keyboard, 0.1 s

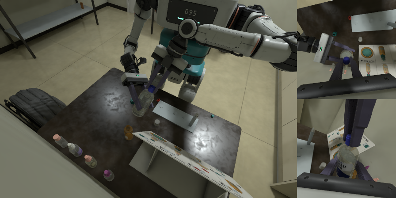R 17 531 364, 37 31 -88, -75 -47 -47, 62. L 42 449 404, -40 88 -24, 84 25 -49, 26. Base. Camera 695, 5 79 61, 100 -6 0

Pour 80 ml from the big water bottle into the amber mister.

R> x5 L> r1 s1 i5 q11 j3 x5
